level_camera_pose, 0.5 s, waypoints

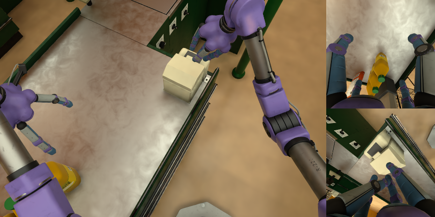R 121 716 546, -32 93 18, -51 -1 -86, 0, tips 0 27 161, 32 5 190, -1 36 190, -32 3 190. L -425 644 231, 0 100 0, 82 0 58, 195, tips 0 110 179, 110 0 179, 0 -110 179, -110 0 179. Camera 990, -4 92 39, 100 4 0
R530679386468593518449499414000t500500500i500500500m500500500r500500500 L394661308500600500582500558195t500500500i500500500m500500500r500500500

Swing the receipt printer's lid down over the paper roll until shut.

done
